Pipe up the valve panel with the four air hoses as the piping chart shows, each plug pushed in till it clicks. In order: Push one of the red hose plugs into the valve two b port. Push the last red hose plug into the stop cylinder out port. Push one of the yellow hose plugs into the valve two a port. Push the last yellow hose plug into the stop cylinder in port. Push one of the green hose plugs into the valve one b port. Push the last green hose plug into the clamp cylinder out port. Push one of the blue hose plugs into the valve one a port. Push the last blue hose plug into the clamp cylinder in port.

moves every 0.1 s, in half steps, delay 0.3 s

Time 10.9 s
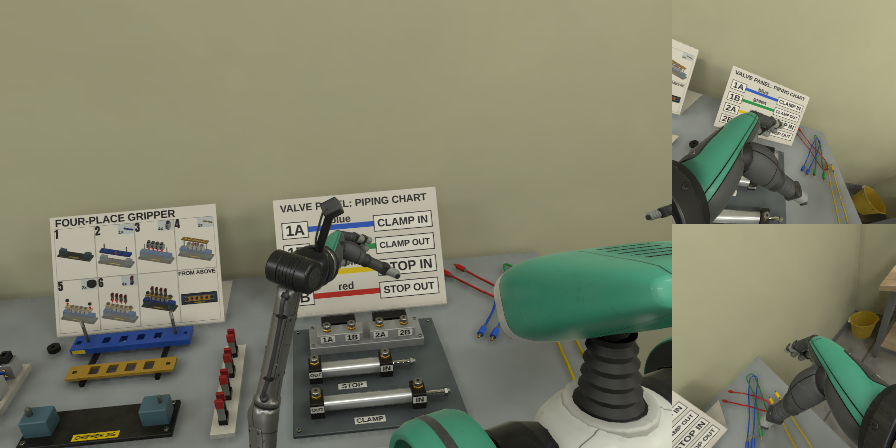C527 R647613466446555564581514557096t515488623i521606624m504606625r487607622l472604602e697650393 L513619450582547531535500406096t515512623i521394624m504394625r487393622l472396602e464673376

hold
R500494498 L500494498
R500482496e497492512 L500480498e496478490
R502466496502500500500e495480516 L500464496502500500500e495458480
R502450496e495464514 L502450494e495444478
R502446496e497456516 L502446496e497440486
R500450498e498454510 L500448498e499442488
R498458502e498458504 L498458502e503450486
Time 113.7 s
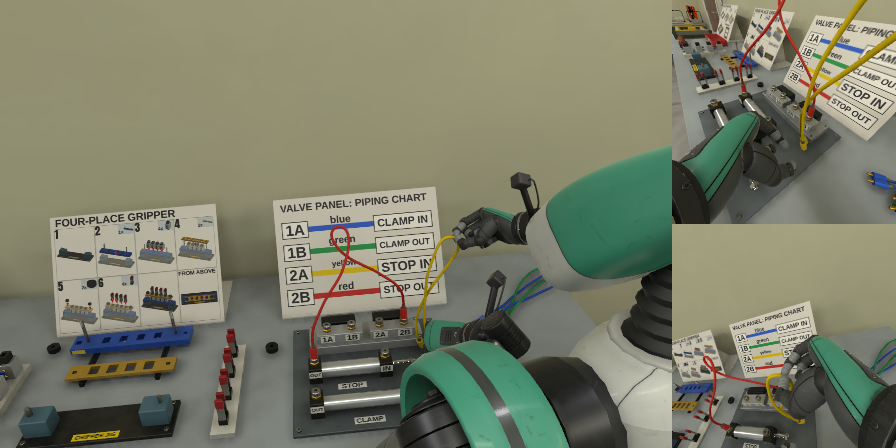C527 R552629479416553509511500599000t518538606i519554609m507545563r490543556l478542551e669628429 L546677461518577562596500472011t515472624i515435625m507456574r490460566l479461559e503669370

R506484496499496485500
R508480496498496482500
R508480494498496480500
R508480494500494481500
R508484496499494478500
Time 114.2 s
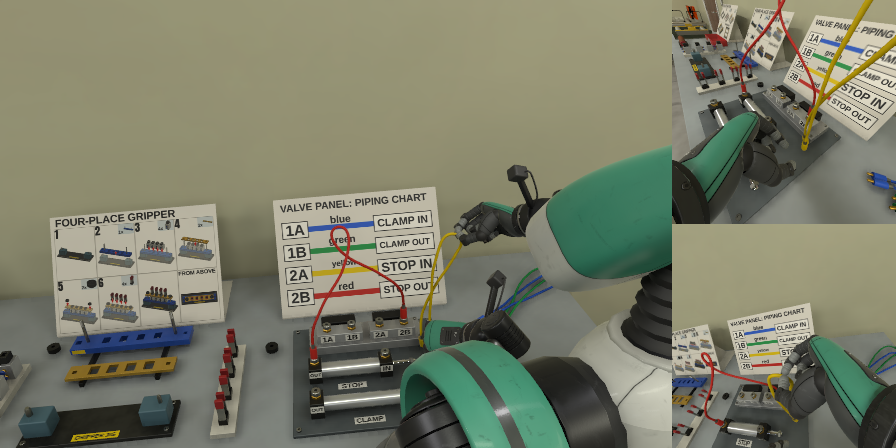C527 R553627478420560508509499600000t518538606i519554609m507545563r490543556l478542551e668625431 L546677461518577562596500472011t515472624i515435625m507456574r490460566l479461559e503669370

R508486496499494478500
R506494496498496480500
R506502496499496485500
R503512497499498489500
R503520499
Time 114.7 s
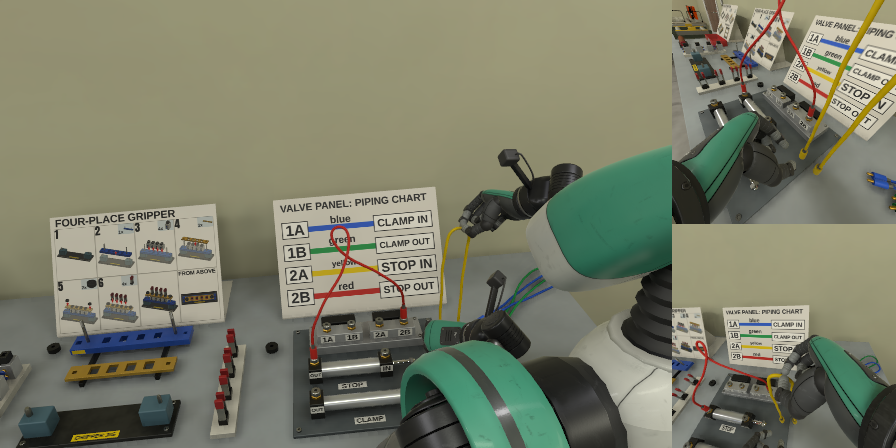C527 R556623477432574503504500600000t518538606i519554609m507545563r490543556l478542551e665620434 L546677461518577562596500472011t515472624i515435625m507456574r490460566l479461559e503669370

R501524498
R501520498
R500514500
R500510500
hold
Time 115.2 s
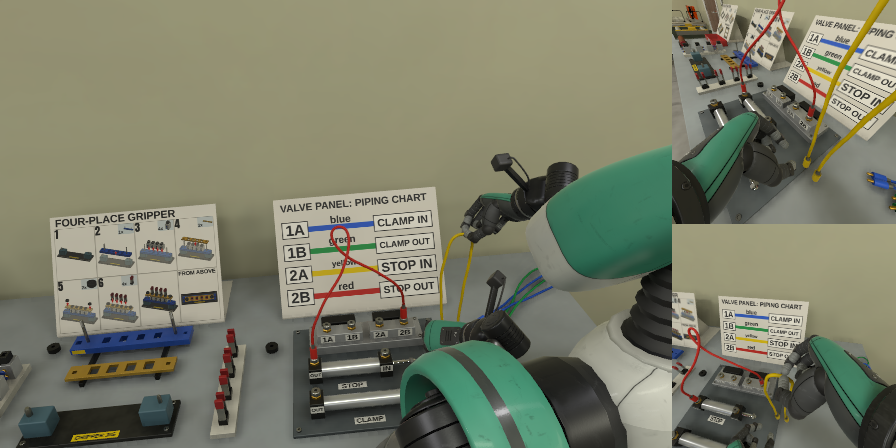C527 R557627476439579502503500600000t518538606i519554609m507545563r490543556l478542551e664620434 L546677461518577562596500472011t515472624i515435625m507456574r490460566l479461559e503669370

hold
hold
Lt501501500i500499500
L497500501499504497500
L492502504497508497500t500501500
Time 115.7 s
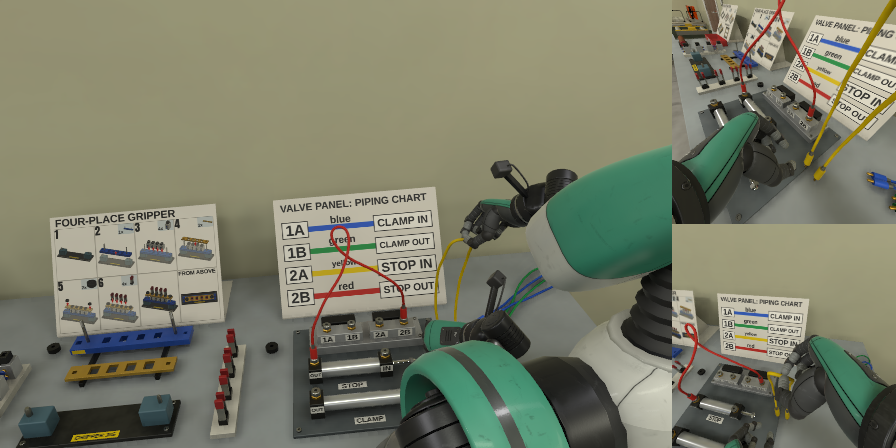C527 R557629476438579502503500600000t518538606i519554609m507545563r490543556l478542551e665621434 L546677461518577562596500472011t515472624i515435625m507456574r490460566l479461559e503669370

L485504507493514496500i500499500
L480504510489522494500
L474504514488528492500
L473504516486532491500
L474504521484532490500
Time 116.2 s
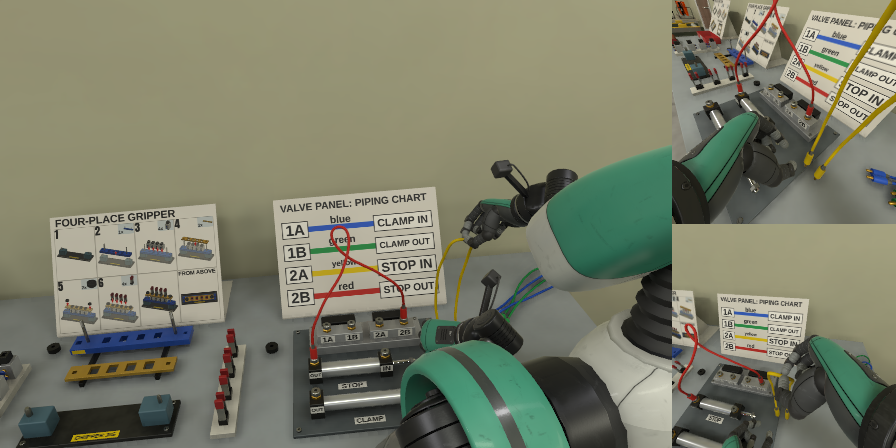C527 R557629476438579502503500600000t518538606i519554609m507545563r490543556l478542551e665621434 L545678462524578557594497465012t515473624i515434625m507456574r490460566l479461559e499668368

L475502523484532490500
L476500526487534489500e465476509
L480500527487534489500
L483498530485534489500
L485498531484532490500
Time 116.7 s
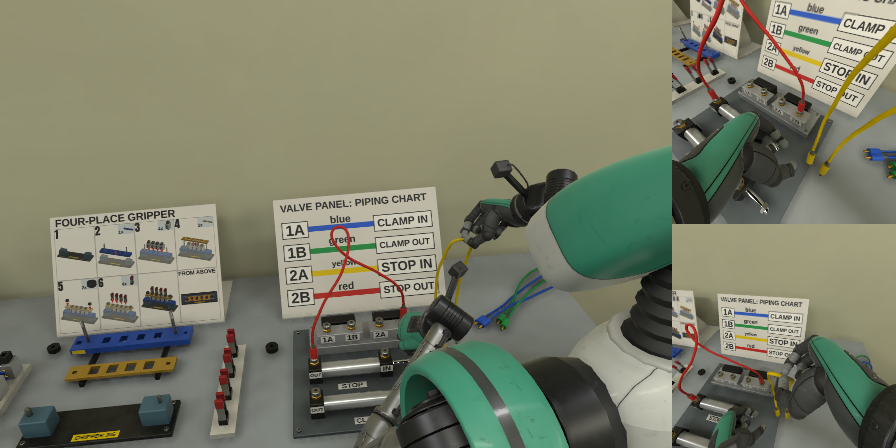C527 R557629476438579502503500600000t518538606i519554609m507545563r490543556l478542551e665621434 L540679466543582539581485443012t515473624i515434625m507456574r490460566l479461559e492665368

L489500532486532491500
L492504531486532491500
L499508529486530491500
L504512527488528492500
L511516518492520493500
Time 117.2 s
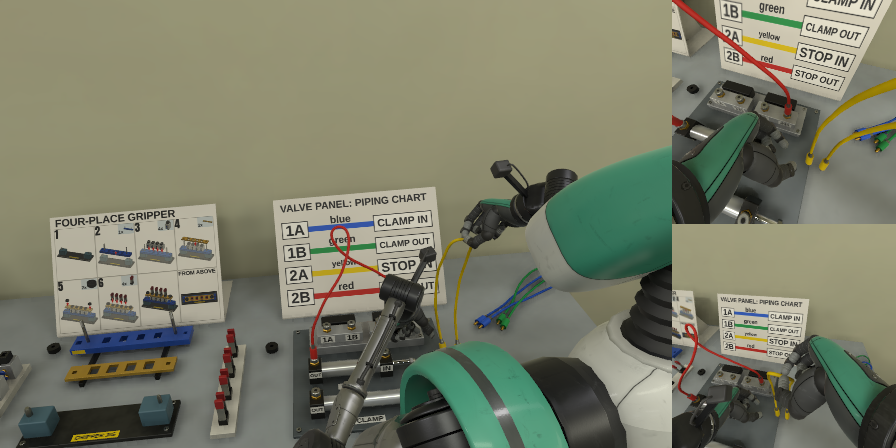C527 R557629476438579502503500600000t518538606i519554609m507545563r490543556l478542551e665621434 L536679473558581512559469425012t515473624i515434625m507456574r490460566l479461559e487658374

L515520511495512496500
L516520503498506499500
L513516500
hold
L503502499
